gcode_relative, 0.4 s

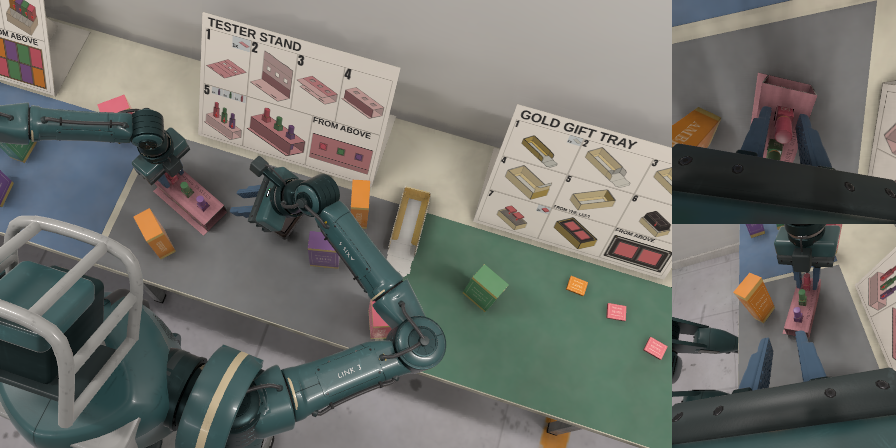R 416 -59 204, -7 75 -66, 100 8 -2, 28. L 466 149 61, -1 0 -100, 94 -35 -1, 31. Base. Camera 10 -414 1445, 33 13 -94, 36 -93 0

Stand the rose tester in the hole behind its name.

T1 G91 G1 X0.3 Y-0.1 Z-0.2 A0.0 B0.0 C0.0 S80.9
T2 G91 G1 X0.0 Y0.8 Z20.8
